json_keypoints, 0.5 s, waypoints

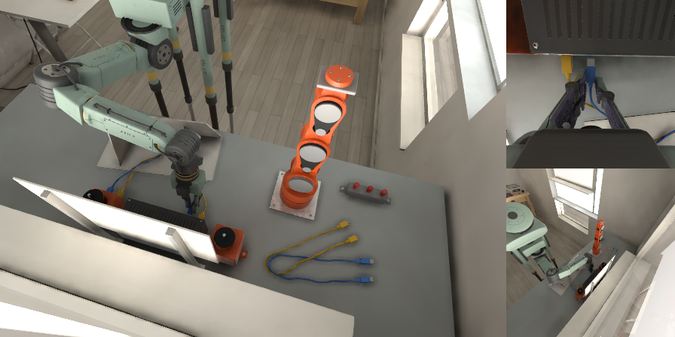R 667 306 59, 19 0 -98, 2 -100 0, 15. Base. Camera 952 566 860, -50 -12 -86, -28 96 3
{"arm": {"points": [643.6, 305.7, 176.8, 666.4, 323.6, 59.1, 666.9, 288.8, 59.1]}, "base": [0.0, 0.0, 0.000]}

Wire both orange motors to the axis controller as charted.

{"arm": {"points": [659.8, 305.7, 176.7, 683.0, 316.2, 59.0, 683.3, 296.2, 59.0]}}
